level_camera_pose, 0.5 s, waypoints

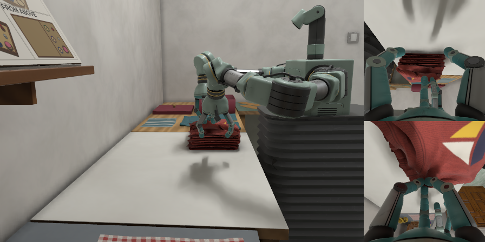R 89 245 1246, -2 97 -22, 79 -12 -60, 2, tips 0 -8 147, 8 4 148, -9 5 149. L 114 254 1108, 1 90 44, -88 22 -42, 89, tips 0 53 147, 45 -26 147, -46 -26 147. Base. Camera 368, 0 20 98, 100 2 0
R522561561498597478579488440002t500500500i500500500m500500500 L529564527501590544412522458089t500500500i500500500m500500500 B500500500

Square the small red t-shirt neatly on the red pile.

R520565558499600492579496439029t500524484i470483475m531482474
